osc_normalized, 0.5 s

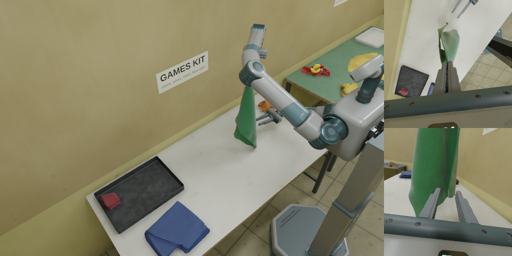R 661 -36 165, 21 98 0, 98 -21 0, 40. L 638 119 658, -4 12 -99, -82 -57 -4, 3. Base. Camera -313 1221 1625, 59 -40 -70, -61 -79 -6

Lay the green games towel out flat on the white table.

[0.133, 0.207, -0.143, -0.136, 0.041, -0.074, 0.38, -0.001, -0.002, 0.001, 0.000, 0.000, 0.000, 1.00, 0.000, 0.000, 0.000]
